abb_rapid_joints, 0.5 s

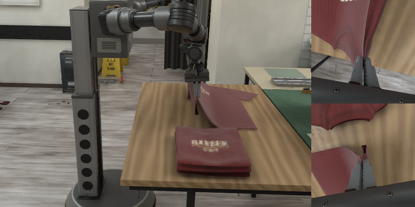R joints 103 40 -120 119 -65 -6 76, 470 -286 165, 9 0 -100, -100 1 -9, 3. L joints 104 48 -122 115 -64 -4 -117, 479 341 165, 8 -1 -100, -100 1 -8, 5. Torso joints 826. Base. Camera 295 -1817 695, -1 94 -35, 100 2 2
T_ROB_R: MoveAbsJ [102.7,40.5,-120.0,118.5,-65.3,-6.5,75.9], vmax, fine, tool0;
T_ROB_R: g_MoveTo 3.3;
T_ROB_L: MoveAbsJ [104.3,48.0,-122.2,114.6,-64.0,-4.1,-117.0], vmax, fine, tool0;
T_ROB_L: g_MoveTo 4.6;
Set_torso [826.4];
Set_base [0.0,0.0,0.0];

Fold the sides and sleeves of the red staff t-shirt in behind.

T_ROB_R: MoveAbsJ [97.8,41.9,-121.3,123.5,-63.1,-16.3,78.4], vmax, fine, tool0;
T_ROB_R: g_MoveTo 0.0;
T_ROB_L: MoveAbsJ [100.2,50.1,-124.5,120.1,-60.0,-13.9,-115.2], vmax, fine, tool0;
T_ROB_L: g_MoveTo 0.0;
Set_torso [828.7];
Set_base [0.1,0.0,0.0];
